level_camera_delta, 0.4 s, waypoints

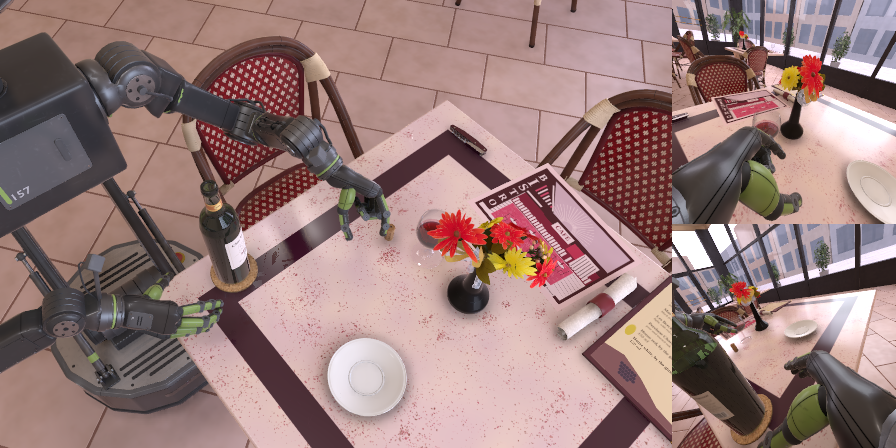R -252 951 452, 43 58 69, 85 -1 -52, 96, tips 15 -12 123, 21 105 125, 4 107 125, -13 107 122, -28 104 102. L 77 919 569, 11 72 -68, -99 1 -15, 33, tips 15 -14 125, 15 -80 126, 6 -43 74, -10 -40 66, -21 -39 59. Camera 1050, 2 84 54, 100 -2 0

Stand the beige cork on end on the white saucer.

R478500454504507500500t500499500i500502500m500500500r500500500l500500499 L533538567500499499499t500500500i500500500m500500500r500500500l500500500
